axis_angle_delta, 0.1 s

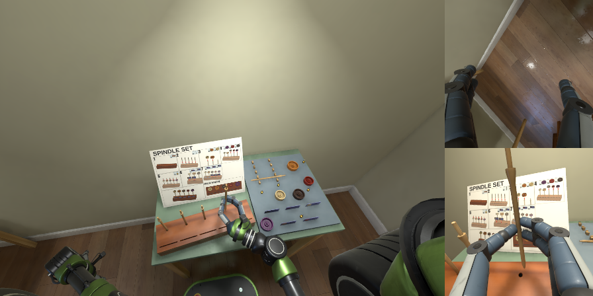R 410 -74 983, 97 25 -4, 25 -97 -6, 3, tips 0 -10 145, 12 9 147, -12 10 146. L 322 558 681, 30 29 -91, -71 -57 -42, 126, tips 0 75 145, 12 -74 147, -12 -74 147. Base. Head -9 49. Camera 108 -11 1657, 65 -10 -75, -15 -99 0

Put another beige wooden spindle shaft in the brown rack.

right position: -0.7 1.3 -0.8; rotation: -0.45 -0.61 0.65 5.7; gripper: 0.0; thumb: 0.0 0.8 -0.3; index: 0.0 -0.9 -0.4; middle: 0.0 -0.7 -0.3
left position: 0.0 0.0 0.0
base: 0.0 0.0 0.0
